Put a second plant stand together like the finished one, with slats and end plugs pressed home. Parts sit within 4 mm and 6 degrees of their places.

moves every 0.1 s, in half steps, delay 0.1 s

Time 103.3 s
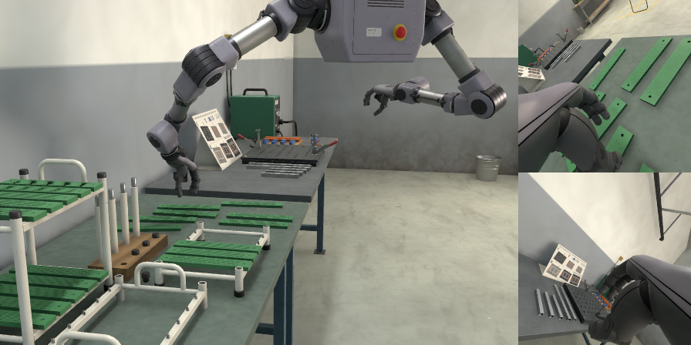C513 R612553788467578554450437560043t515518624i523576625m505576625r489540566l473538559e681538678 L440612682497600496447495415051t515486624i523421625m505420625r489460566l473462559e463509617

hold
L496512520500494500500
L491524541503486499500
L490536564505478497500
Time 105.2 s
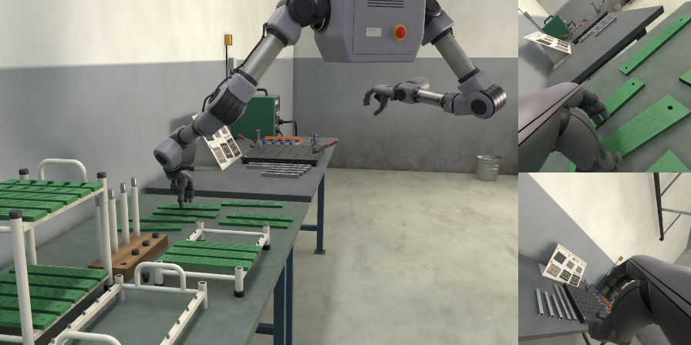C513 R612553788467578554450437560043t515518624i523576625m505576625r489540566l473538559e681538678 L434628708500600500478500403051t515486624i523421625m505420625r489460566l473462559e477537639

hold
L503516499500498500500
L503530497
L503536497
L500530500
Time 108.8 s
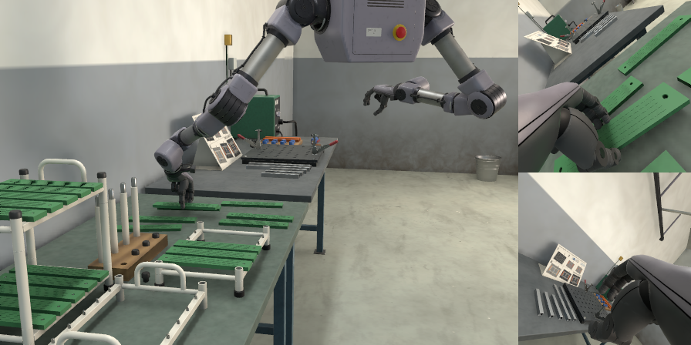C513 R612553788467578554450437560043t515518624i523576625m505576625r489540566l473538559e681538678 L435630708500600501478501402037t515482624i522430625m505430625r488458556l472460551e477538639

L503492490500502500500
L508486482500506500500i499515496
L512478470500512500500
L515472461500516500500t503472493i499514496m500512496
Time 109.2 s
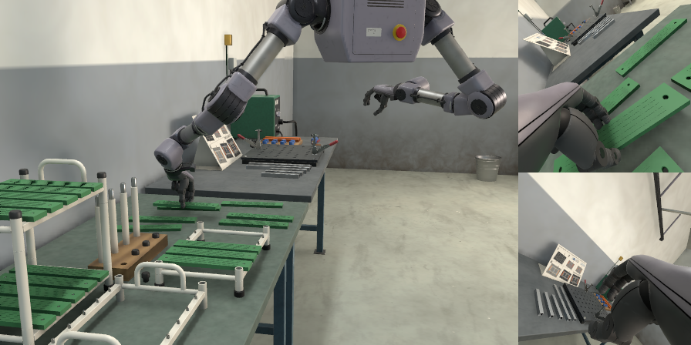C513 R613553788467578554450437560043t515518624i523576625m505576625r489540566l473538559e681538678 L436627704500600501474501403036t515482624i522431625m505431625r488457556l472460551e476535634

L519462449500520500500t503474493i499513496
L523456442502522501500t502475494i499513497m500511496
L528450433502526501500i499512497
L529450432500526500500
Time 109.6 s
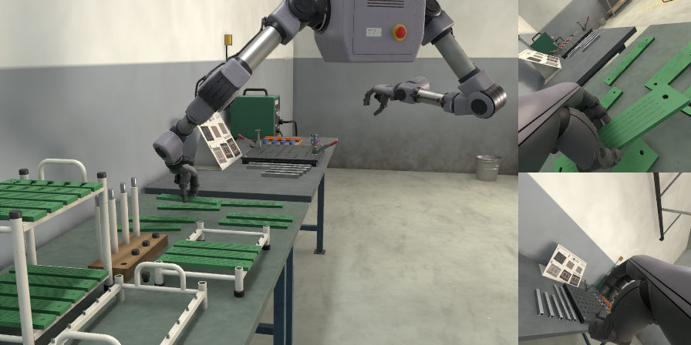C513 R612553788467578553450437560043t515518624i523576625m505576625r489540566l473538559e681538678 L441618692499600502459501409037t515482624i522431625m505430625r488457556l472460551e470521620

L525456443500522500500t502476495
L518466458501518498500
L510482476501510498500
hold
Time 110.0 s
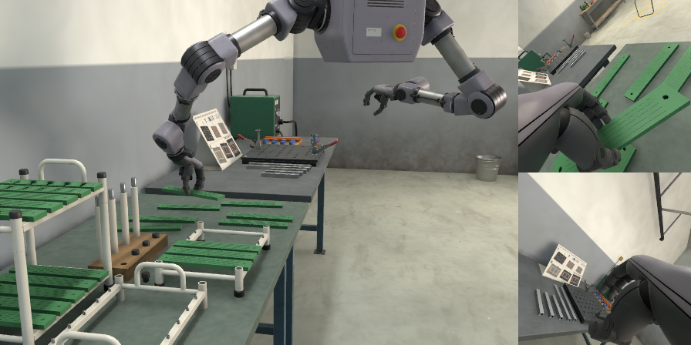C513 R612553788467578553450437560043t515518624i523576625m505576625r489540566l473538559e681538678 L445611683499600502448501415037t515482624i522431625m505430625r488457556l472460551e462505615

hold
hold
Lt502477495i499511497m500510497 B498500501
B491499509
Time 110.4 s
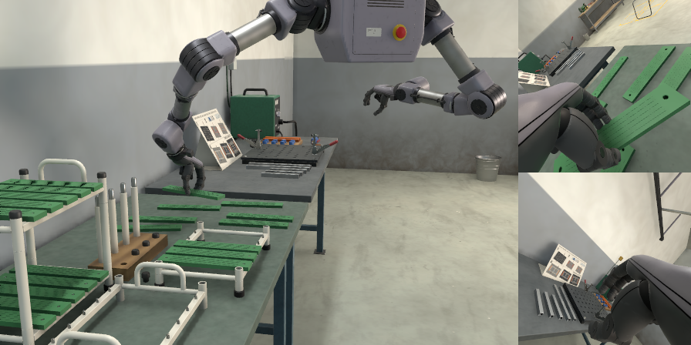C513 R612553788467578554450437560043t515518624i523576625m505576625r489540566l473538559e681538678 L445611683499600502448501415037t515482625i522431625m505430625r488457556l472460551e462505615

B479497525
B464495542
B451492556
B444490564
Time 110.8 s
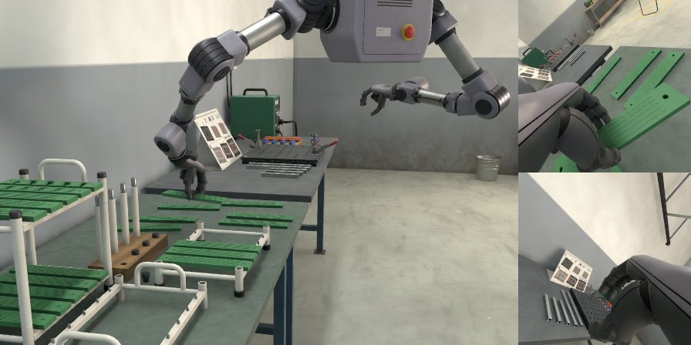C513 R606553779461578550444437554043t515518624i523576625m505576625r489540566l473538559e686538677 L451611656499600502457501410037t515482624i522430625m505430625r488457556l472460551e476505590

L503500499 B442490566
B445491563
B451492556
Lt503476494i499512497 B462494544
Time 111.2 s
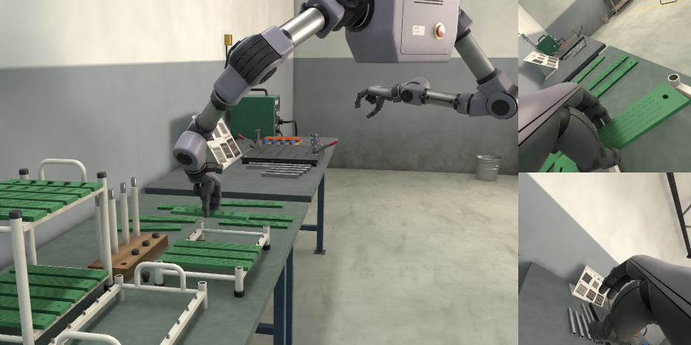C513 R599553761453578541435437543043t515518624i523576625m505576625r489540566l473538559e696538676 L470611611499600502475501403037t515482624i522430625m505430625r488457556l472460551e505505552

B477496527
hold
Lt502474494i499513497m500512496
hold
